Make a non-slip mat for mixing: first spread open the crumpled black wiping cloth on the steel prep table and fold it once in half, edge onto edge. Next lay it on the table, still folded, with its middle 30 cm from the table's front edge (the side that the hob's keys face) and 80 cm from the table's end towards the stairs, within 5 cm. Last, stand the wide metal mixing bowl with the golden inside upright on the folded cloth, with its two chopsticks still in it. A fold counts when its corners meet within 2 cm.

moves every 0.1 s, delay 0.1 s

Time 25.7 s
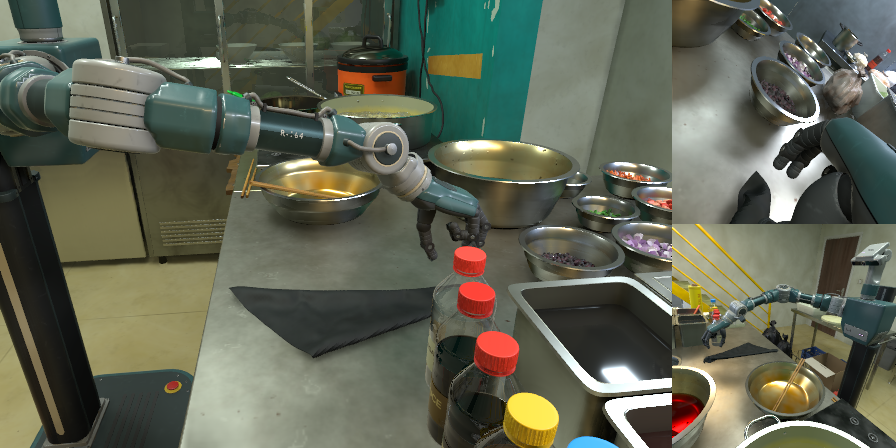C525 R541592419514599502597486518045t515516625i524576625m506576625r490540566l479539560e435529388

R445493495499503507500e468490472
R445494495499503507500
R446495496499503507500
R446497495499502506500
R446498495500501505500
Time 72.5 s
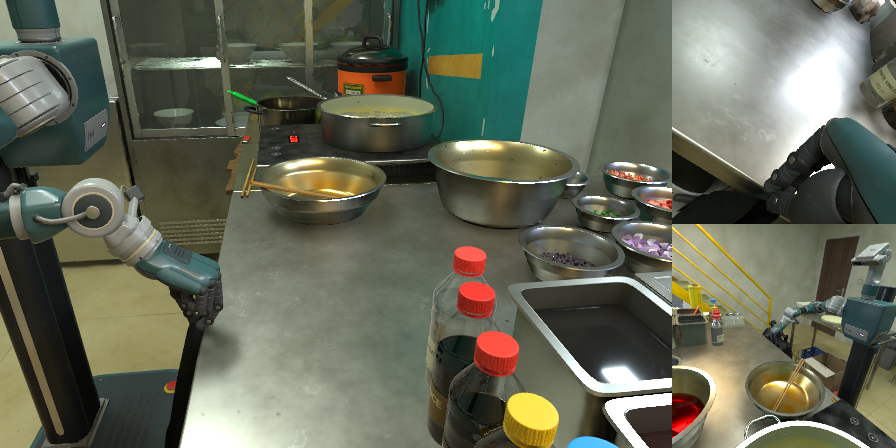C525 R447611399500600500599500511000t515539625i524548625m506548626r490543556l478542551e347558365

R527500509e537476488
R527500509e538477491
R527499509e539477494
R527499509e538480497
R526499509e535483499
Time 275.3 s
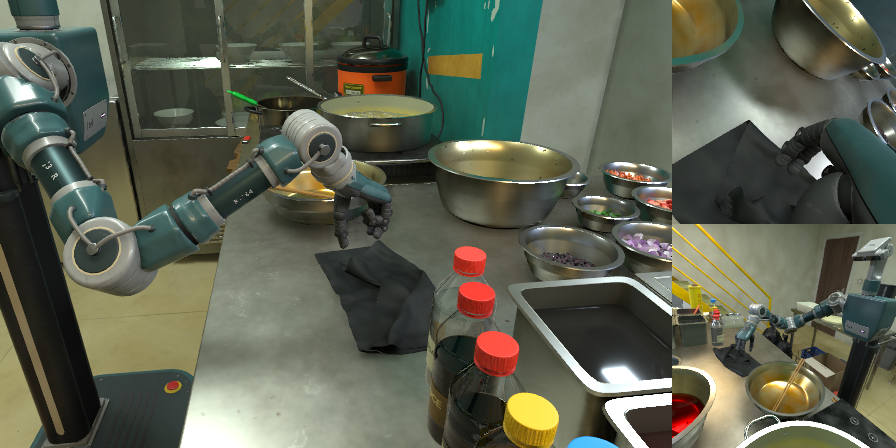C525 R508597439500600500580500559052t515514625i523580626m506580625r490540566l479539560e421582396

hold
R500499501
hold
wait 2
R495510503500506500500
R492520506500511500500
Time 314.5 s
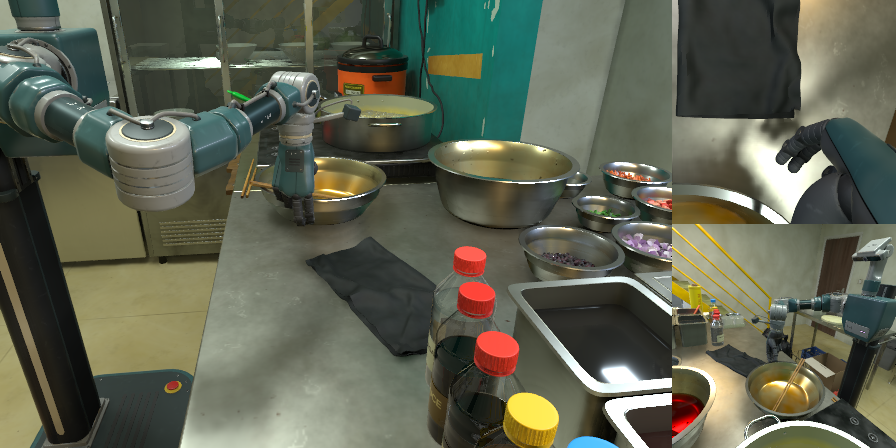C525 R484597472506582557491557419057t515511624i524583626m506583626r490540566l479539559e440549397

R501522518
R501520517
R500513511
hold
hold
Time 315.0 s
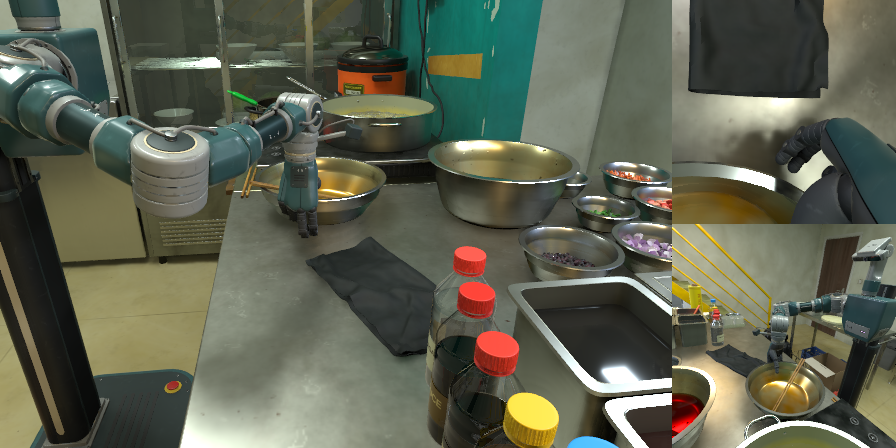C525 R485605478506582557491557418057t515511624i524583626m506583626r490540566l479539559e442553402

Rt500503500i500498500m500497500
Rt500505500i500495500m500495500
Rm500495500
Rt500504500i500495500m500495500
Rt500504500i500495500m500494500
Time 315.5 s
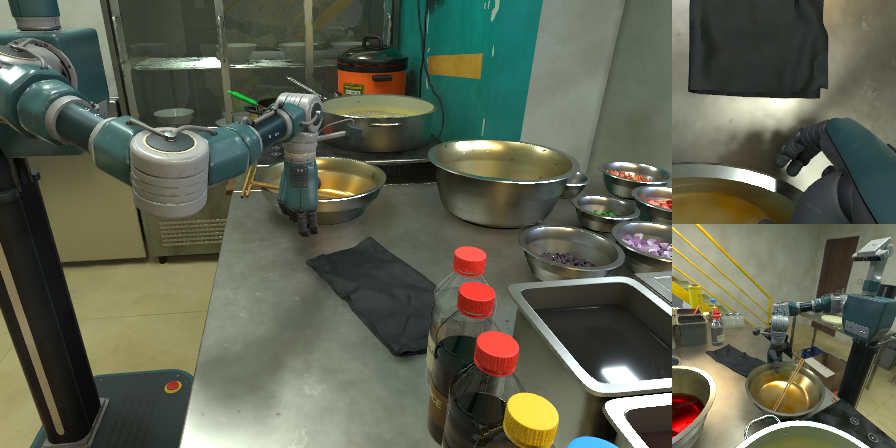C525 R485605478506582557491557419048t515515624i524578626m506578626r490540566l479539559e442553402

Rt500504500i500495500m500495500
Rt500504500i500494500m500494500
Rt500504500i500494500m500494500
Rt500504500i500494500m500494500
Rt500505500i500494500m500494500
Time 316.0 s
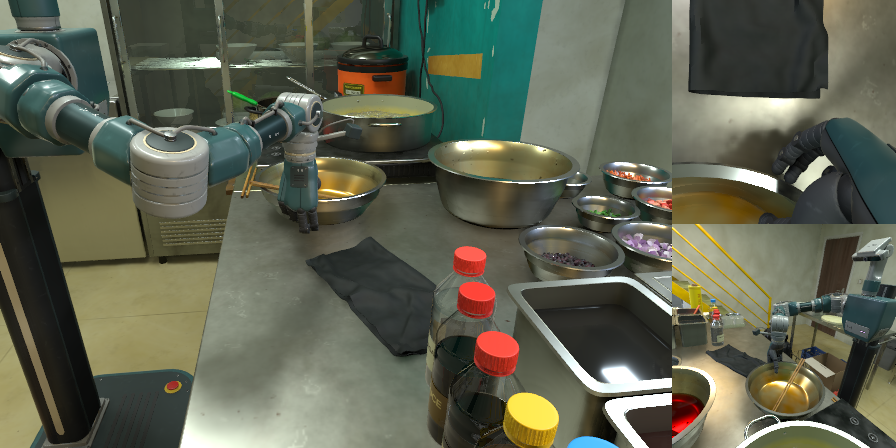C525 R485605478506582557491557419032t515521625i524568626m506568626r490540566l479539559e442553402

Rt500505500i500494500m500494500
Rt500505500i500494500m500494500
Rt500505500i500494500m500494500
Rt500505500i500494500m500494500
Rt500505500i500494500m500494500
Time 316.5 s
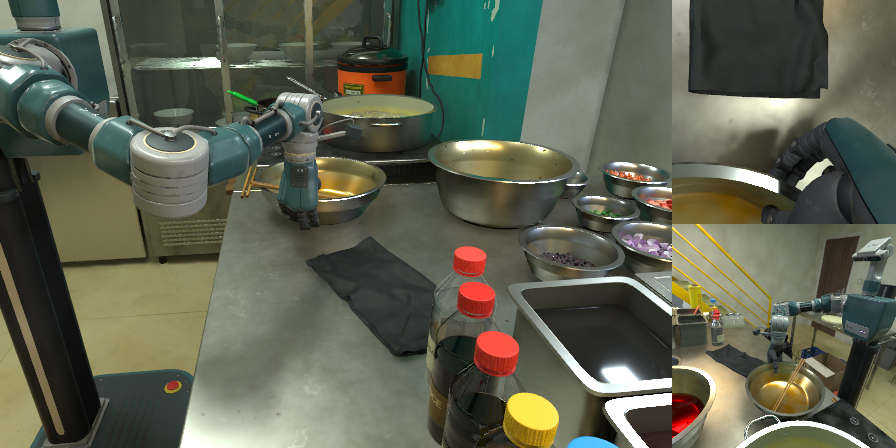C525 R485605478506582557491557419017t515528625i524560626m506560626r490540566l479539559e442553402

Rt500505500i500494500m500494500
Rt499500500i500493500m500494500
Rt500505499i500497499m500498499
Rt501517494i498493496m499494495r500500498l500500499
Rt503531487i497487492m499489492r500500497l501500497
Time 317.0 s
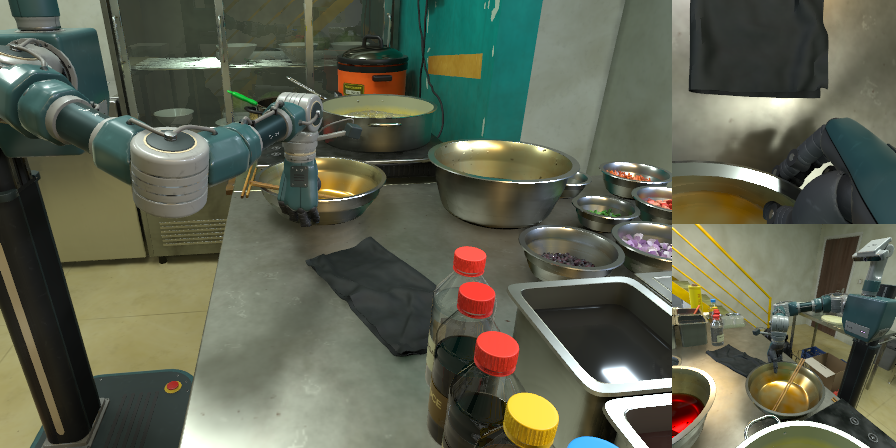C525 R485605478506582557491557418005t515532624i524551626m506552625r490540566l479539559e442553402

Rt505537481i496486490m499486490
Ri497489493m499490494r500500497
Rt505536481i495488494m499489494l501500498
Rr500500497l500500498
Rr500500497l500500498
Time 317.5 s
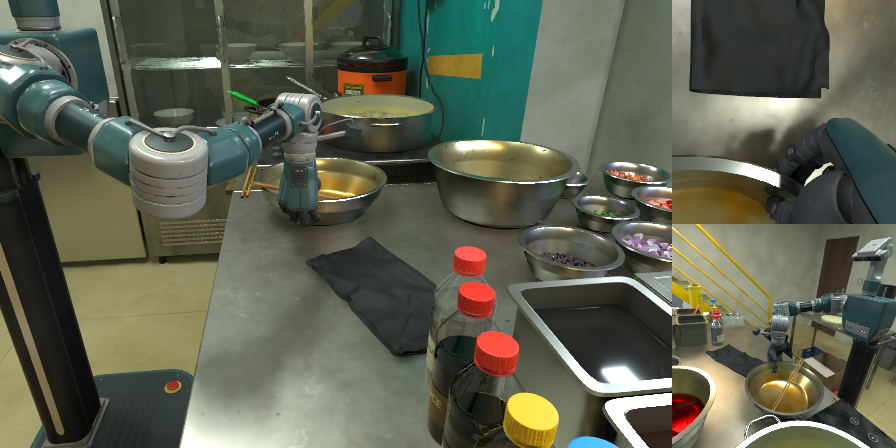C525 R485605478506582558491558419000t516536623i525548623m505548622r490543563l479539555e442553401

R499497501m499488493l500500498
R500487501e503491501
R500476501i494487493r500500497l500501498
R499469501
R498468501
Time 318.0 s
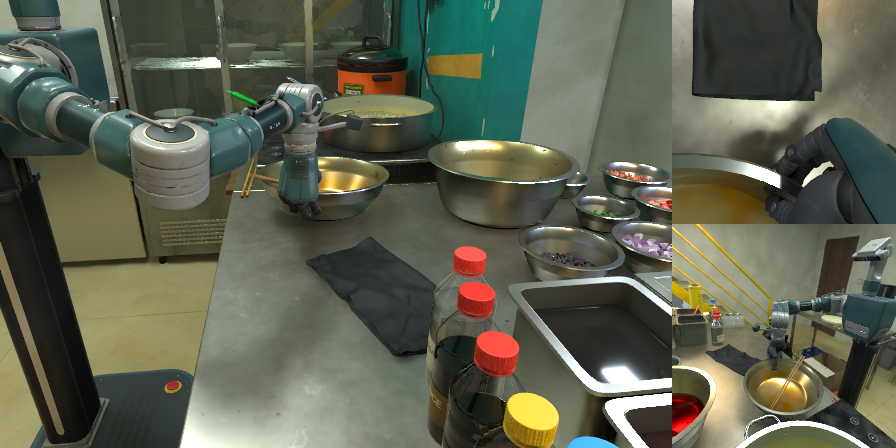C525 R486599477506582556491557418000t516537623i523549624m507548622r490543561l479540553e443551402

R499478501t503534482i497484491r500501497l500501499
hold
Rt503532483i497482490m498487492l500501499
Rr500499498l500501499
R499498498502500499500
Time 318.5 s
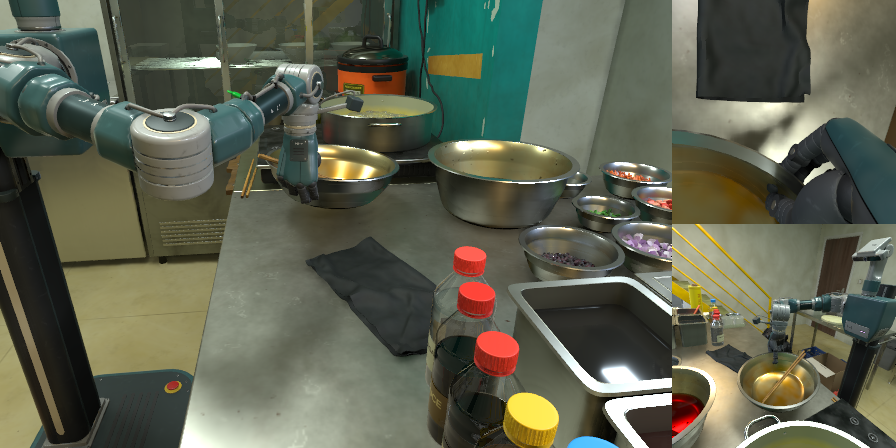C525 R486592478506583556491556418000t517538623i523551624m506548623r490544557l478541551e444547402

R500497486503501498500
R501496473503502496500t502533483i495483491m499486491
R501495465503503496500
R502495464504503496500
R503496465504502496500
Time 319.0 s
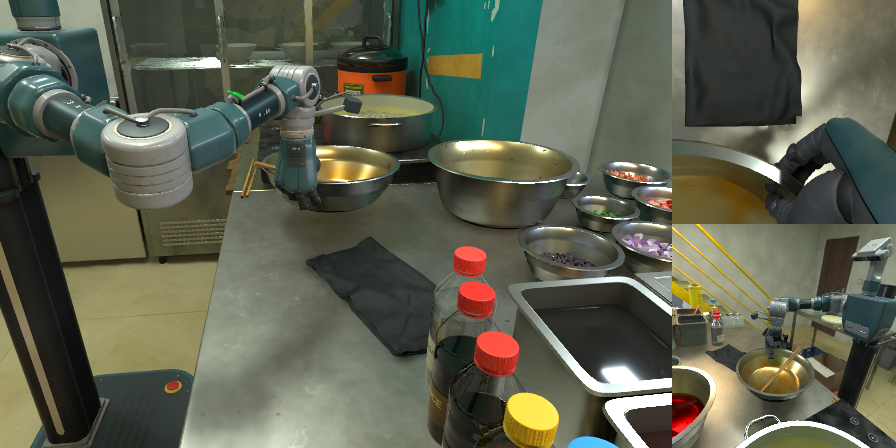C525 R487591465512580558491559420000t517537623i524550624m506548622r490543556l478542551e437547391

R503496465503502496500e477495473
R504497463502503497500e478494476
R506497460502503498500e479494479
R508499459502503499500e480495481
R508499459501503499500e481495483
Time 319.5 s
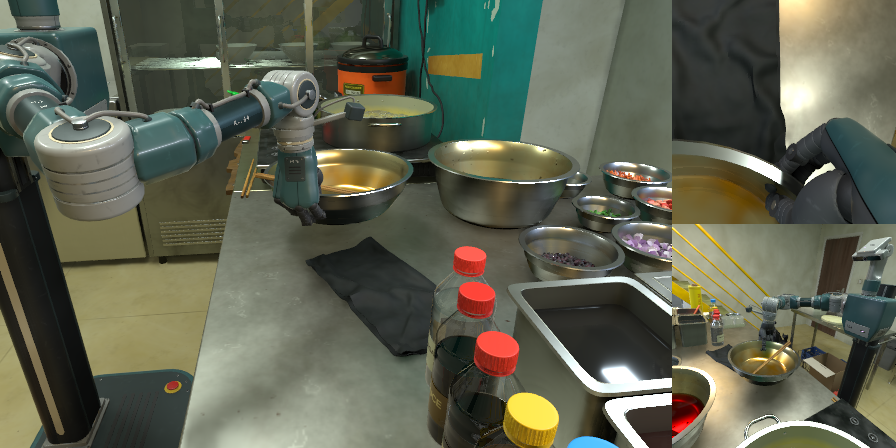C525 R490590445517579559489561422000t517537623i524550624m506548622r490543556l478542551e426544379

R508499459501503499500e482496485
R509499459501503499500e485496488
R509500459501503499500e486495489
R509499459501503499500t501532484
R508498459501503499500
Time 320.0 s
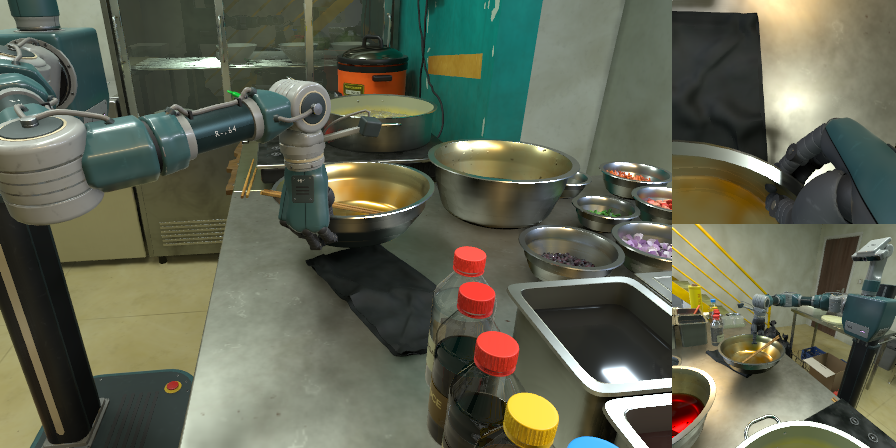C525 R495591423520579558485561422000t517537623i524550624m506548622r490543556l478542551e418542373

R508499459501503499500
R508500459501503499500
R509501460501503499500
R507503466
R505506473501502499500
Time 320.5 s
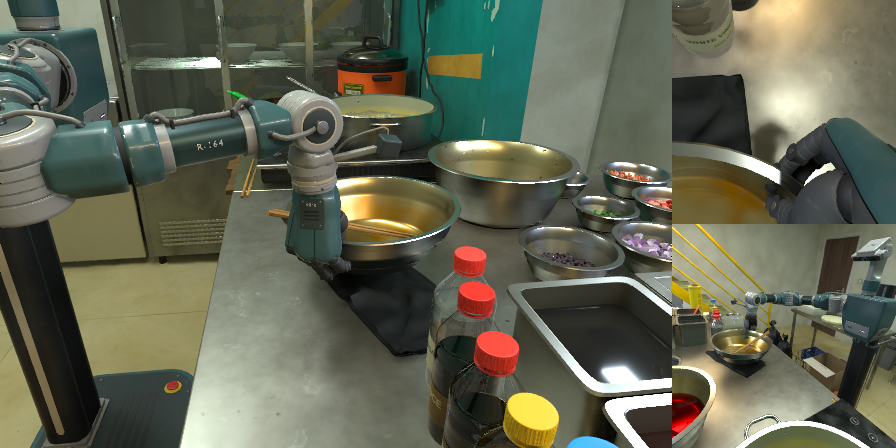C525 R500591404523579557482561423000t517537623i524550624m505548622r490543556l478542551e414541371

R504508479
R503508482501502499500
R501505490
hold
R499499501
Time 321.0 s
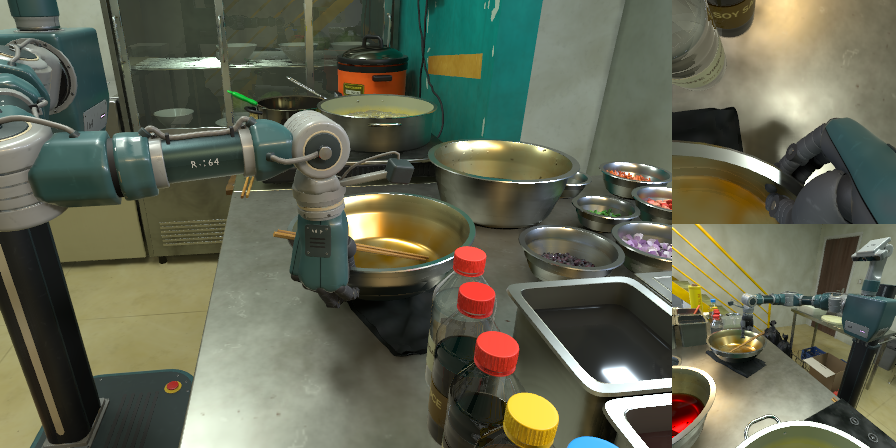C525 R502595395524579557481561423000t517537623i524550624m505548622r490543556l478542551e413542370

hold
R499500500
R502506499t500532484m499485490
R504512498
R504514498
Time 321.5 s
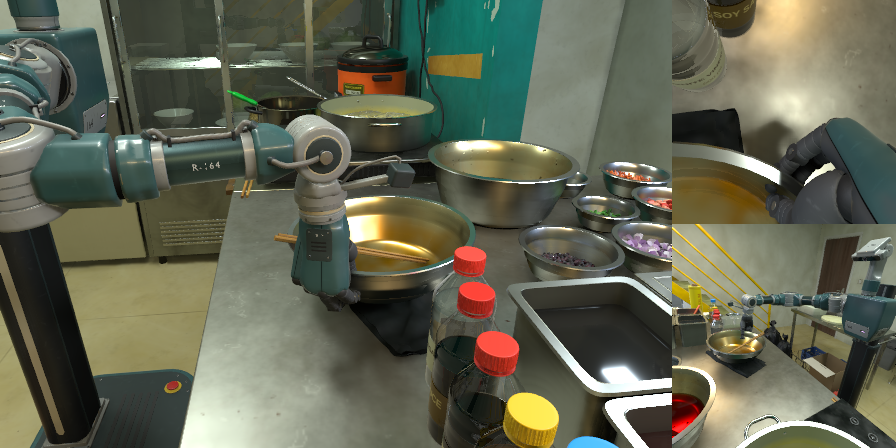C525 R502597395524579557480561423000t516537623i524550624m506548622r490543556l478542551e413542370

R502512499
R500509500
R499507501
hold
hold
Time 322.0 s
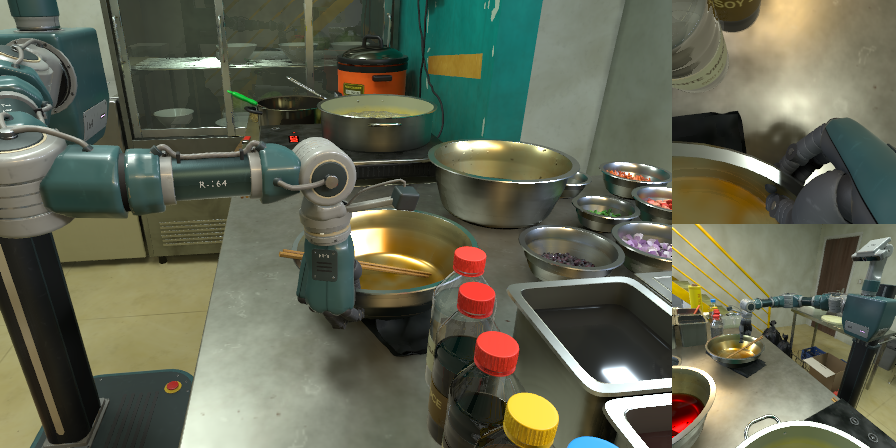C525 R503604394524579557480561423000t516537623i524550624m506548622r490543556l478542551e414544371

hold
R499499501500500500500t499517493i497491496m499492495
Rt500501500i500499500m500499500
Rt500499500i500501500m501501500
Rt500499500i500501500m502502501
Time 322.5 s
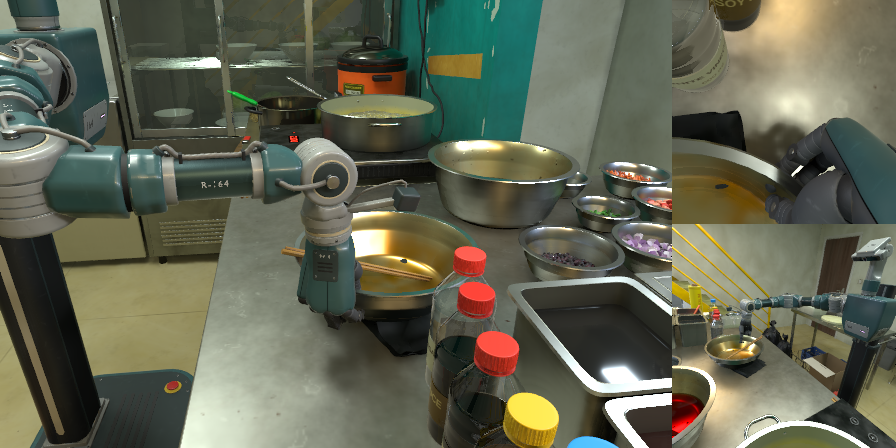C525 R504604394524579556480561423000t517535623i524551625m504548623r490543556l478542551e415545371

Rt500499499i500502499m501502499
Rt500498500m500503500
Rt499491500i501512500m501514501r500499502l500499503
Rt499486501i500518501m501519502r500497504
Rt499482501i500521501m501522502r500499505l501498506
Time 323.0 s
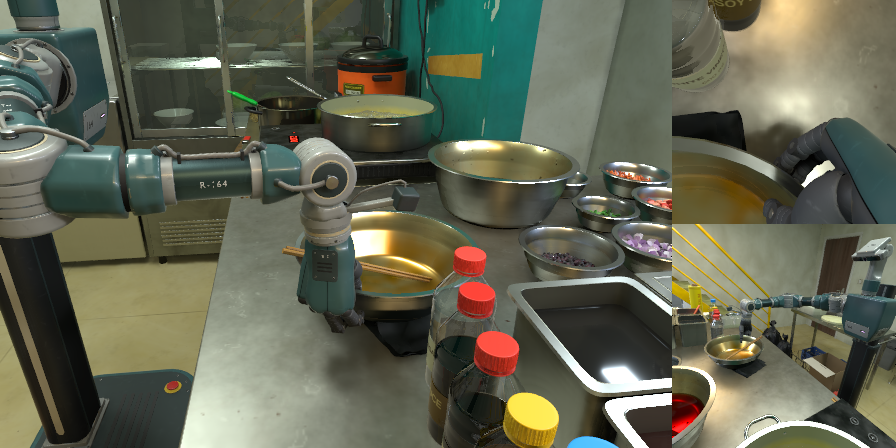C525 R503603394524579557480561423021t516527623i525563625m506562624r490542558l478541553e415545371

Rt499482501i499519501m500520502r500499503l500499504
Rt499488501r500500502l500500503
Rt500495500i500507500m500507500r500500502l500500502
Rr500500502
Ri500501500m500501500r500500502
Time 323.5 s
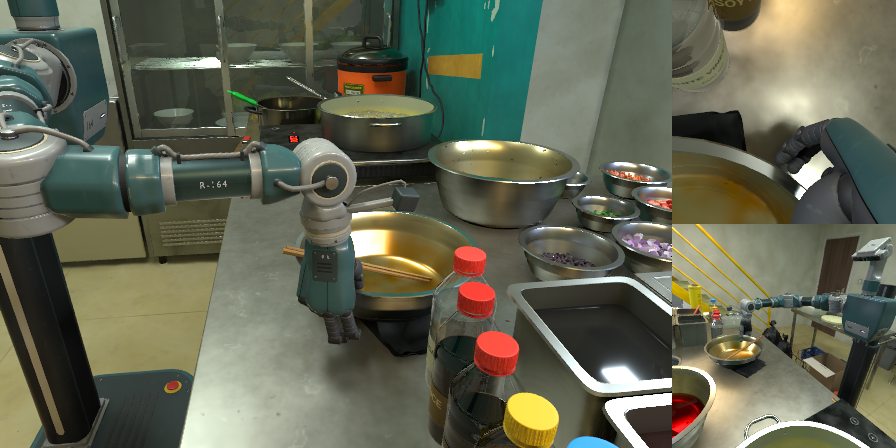C525 R503604394524579557480561423057t515511624i524583625m506582625r490541563l478540558e415545371

Rr500500502l501500501
Rr500500502
R497494498
R495483492r500499501l500499501
R493474487r500499501
R493472486e494489495
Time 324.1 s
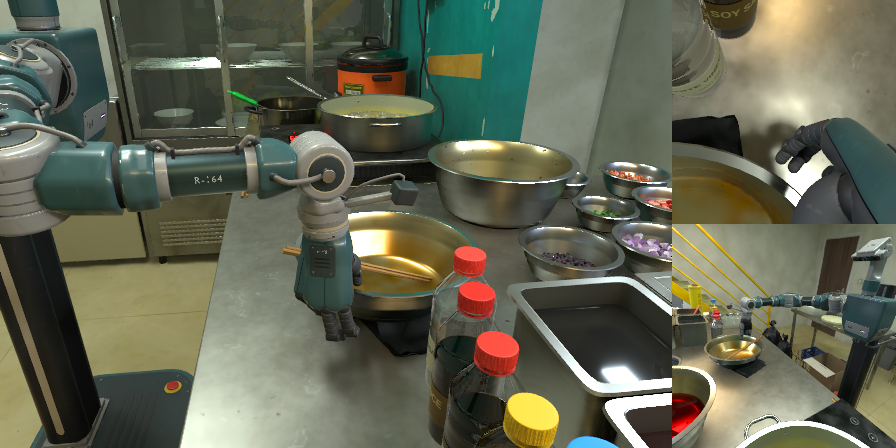C525 R502598391524579557480561423057t515511624i524583625m506583625r490540566l479539560e413543370

R492473487e494488495
R493472487
R490471486t500498500i500502500m500502500
R487470486
R480468486t500495500i500505500m500505500
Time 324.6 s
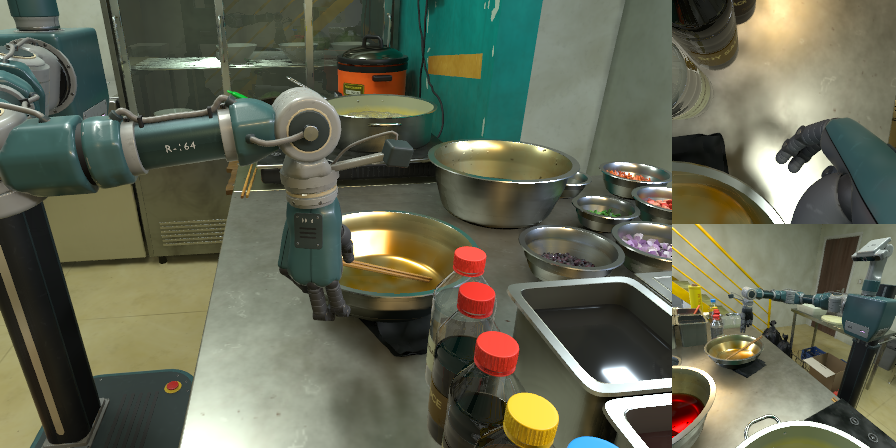C525 R498584384524579557480561423060t515509624i524584625m506584625r490540566l479539560e408537367

R472464486t500494500i500506500m500506500
R466462485t500496500i500504500m500504500
R463461486t500492500i500507500m500508500
R471470490t500493500i500507500m500507500
R485484495
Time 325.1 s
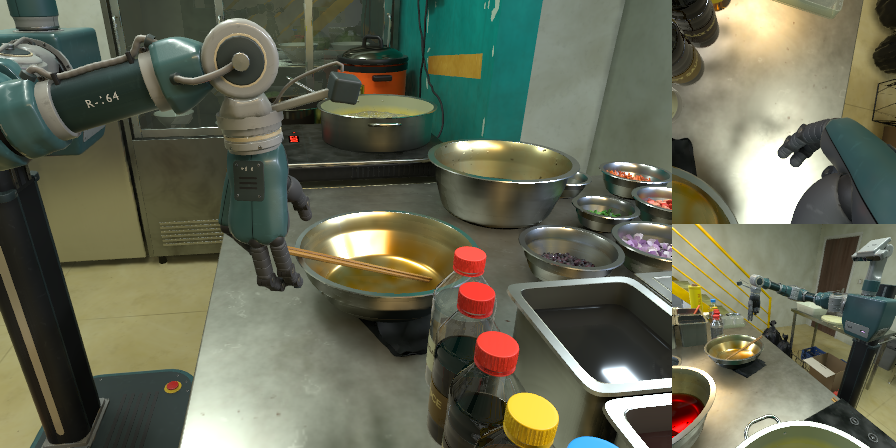C525 R482566376525579557480561423079t515500624i524594626m506594626r490540566l479539560e395533362

R496497500
hold
hold
hold
hold
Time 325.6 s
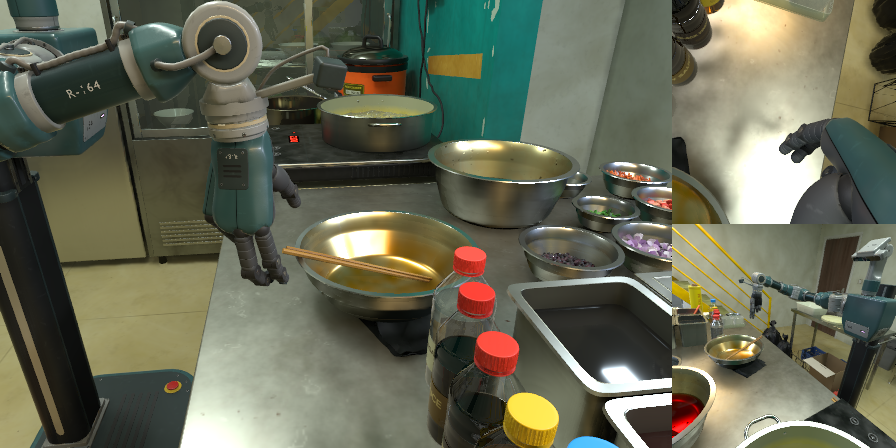C525 R482565376524579557480561423083t515498624i524596626m506596625r490540566l479539560e394532362

R498499500
hold
hold
hold
R496498523498498501500t500499500i500501500m500501500
R492497545497495502500t500498500i500502500m500502500
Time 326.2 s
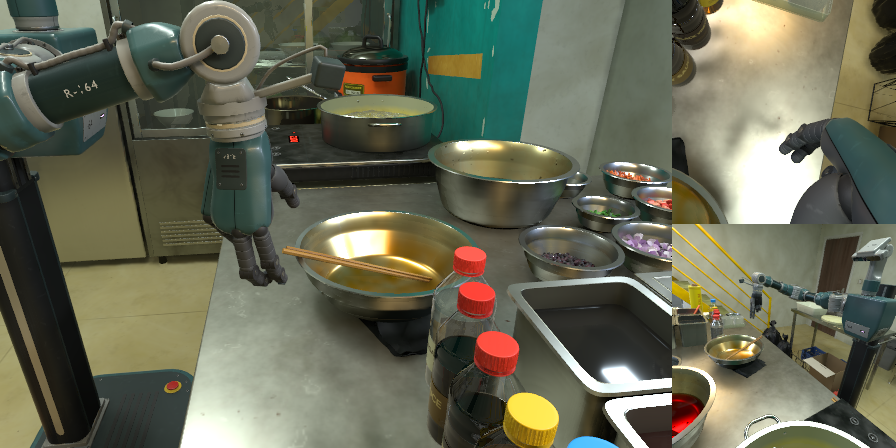C525 R481565378523579556481561423084t515498624i524596626m506596625r490540566l479539560e395532362

R490497558497494502500
R490497557498494502500t500498500i500501500m500502500
R490497556498494503500
R491497556497494503500t500499500i500501500m500502500e524500508
R491498556497494502500
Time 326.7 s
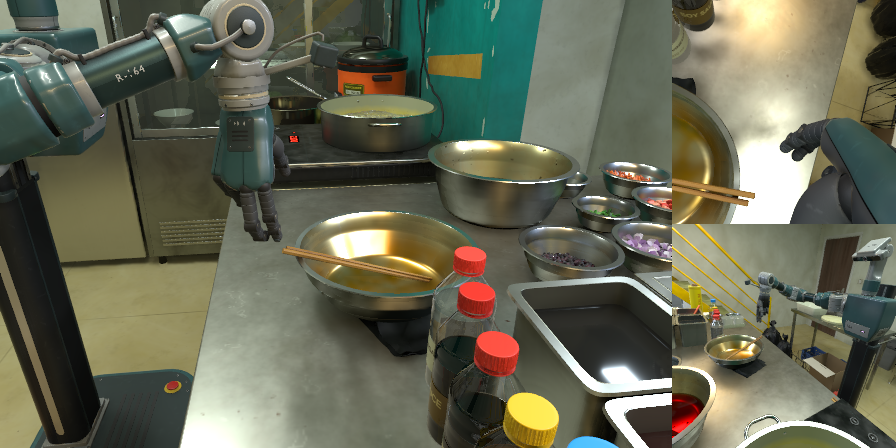C525 R477564404515583554486556419089t515495624i524598625m506598625r490540566l479539560e401534364

R490497556498494502500t500499500i500502500m500502500
R490498556498494503500m500501500
R491497556497494503500t500498500i500502500m500501500
R491498556497494503500m500501500
R490498552498495502500
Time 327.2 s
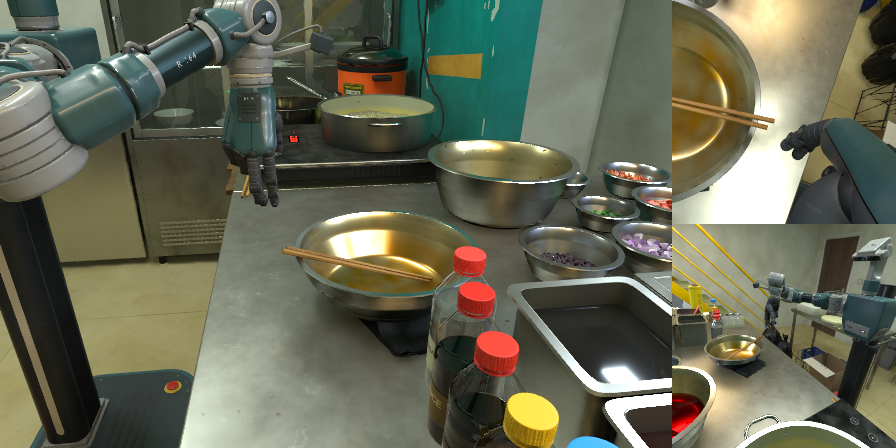C525 R472563435505586550493551414094t515492624i524602625m506601626r490540566l479539560e421534374

R493498534499497501500
hold
hold
Re492472494
hold
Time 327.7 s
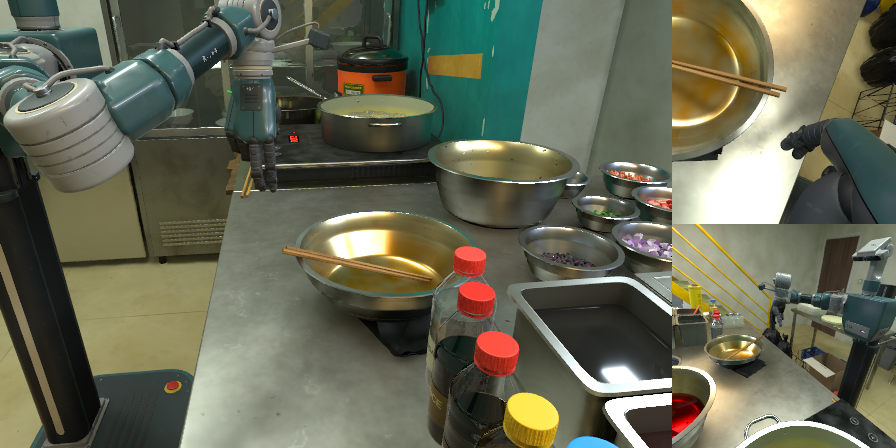C525 R471563443503587550495550413094t515492624i524602625m506601626r490540566l479539560e426535379

hold
R500500502
R500500503
hold
hold
hold
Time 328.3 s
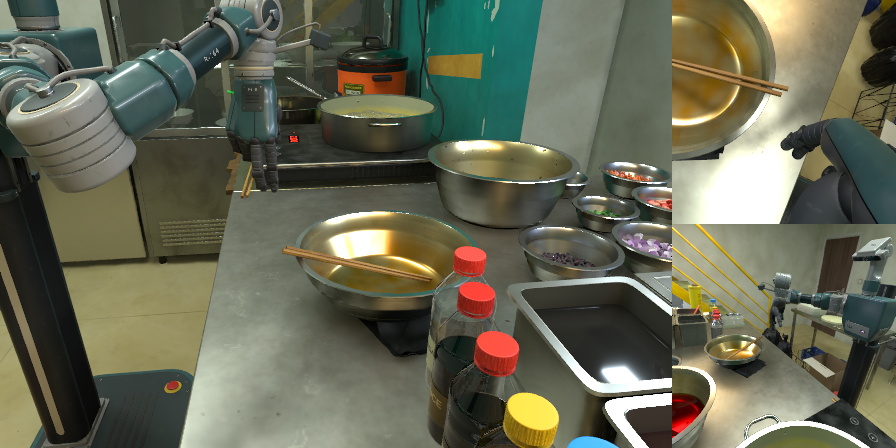C525 R471563444503587550495550414094t515492624i524602625m506601626r490540566l479539560e427535379

hold
hold
hold
hold
hold
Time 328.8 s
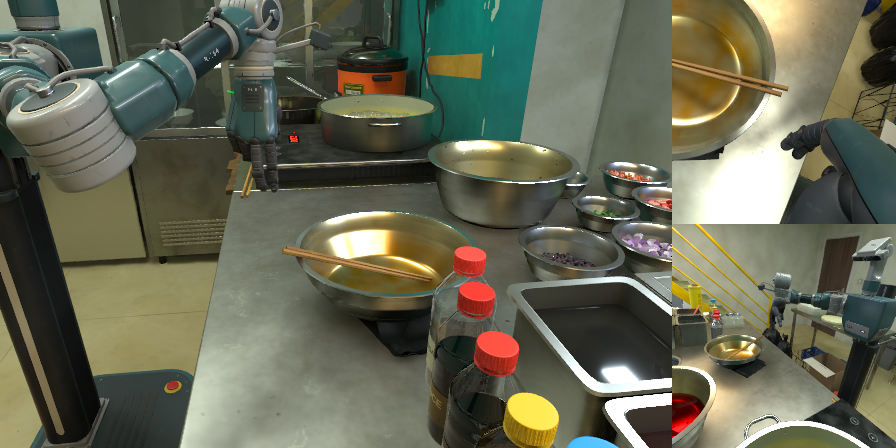C525 R471563444503587550495550414094t515492624i524602625m506601626r490540566l479539560e427535379

hold
hold
hold
hold
hold
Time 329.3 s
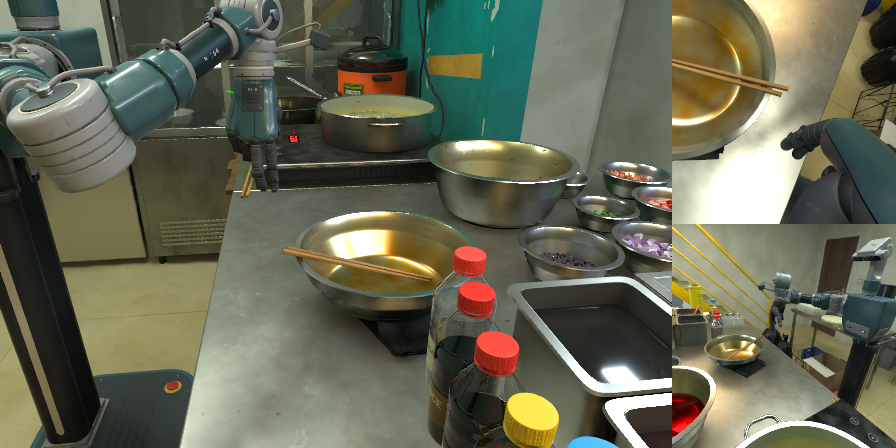C525 R471563444503587550495550414094t515492624i524602625m506601626r490540566l479539560e427535379

done
